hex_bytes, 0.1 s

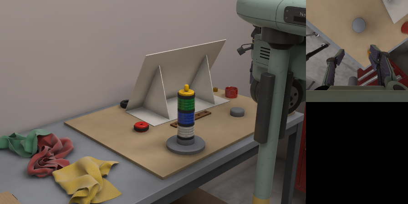R 394 467 1442, 0 100 0, 5 0 100, 70. Base. Camera 613, -1 35 94, 100 2 0

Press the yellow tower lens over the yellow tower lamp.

8008008008008008006B48457567FF
